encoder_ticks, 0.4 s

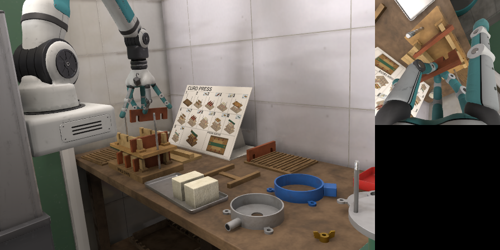R joints -25 14 123 4 41 -63, 448 196 231, 1 6 -100, 9 99 6, 8, tips 0 -13 146, 100 -33 140, 6 10 145, -6 9 146, -97 -32 142. Torso joints 754. Base. Camera -241 -822 423, 65 73 -21, 73 -67 -9
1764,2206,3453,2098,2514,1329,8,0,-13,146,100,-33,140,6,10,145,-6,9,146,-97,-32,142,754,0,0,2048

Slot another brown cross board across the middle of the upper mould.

1702,2242,3482,2110,2447,1377,0,0,7,132,100,-32,140,-1,-5,136,1,-6,135,-99,-33,140,754,0,0,2048
